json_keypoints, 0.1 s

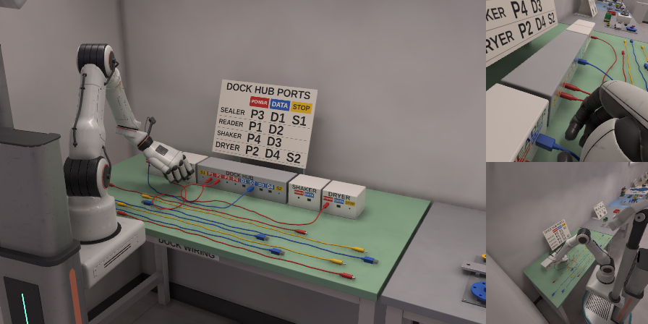R 623 10 36, 42 -5 -91, -13 -99 0, 8, tips 24 46 155, 25 87 157, 9 62 105, -14 57 93, -31 56 85. Base. Camera -1096 -972 831, 87 36 -35, 38 -92 -1
{"arm": {"points": [572.3, 16.3, 144.7, 624.5, 23.4, 36.0, 621.0, -4.0, 36.0], "thumb": [23.8, 45.6, 155.0], "index": [25.2, 87.5, 156.8], "middle": [8.9, 61.6, 105.4], "ring": [-14.4, 57.0, 93.4], "little": [-30.5, 55.7, 84.6]}, "base": [0.0, 0.0, 0.000]}

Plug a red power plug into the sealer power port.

{"arm": {"points": [560.6, 18.3, 147.0, 612.8, 25.3, 38.3, 609.3, -2.1, 38.3], "thumb": [23.9, 45.7, 154.9], "index": [24.8, 87.0, 156.8], "middle": [8.4, 61.7, 105.3], "ring": [-14.0, 56.9, 93.4], "little": [-30.0, 55.3, 84.6]}, "base": [0.2, -0.1, 0.000]}
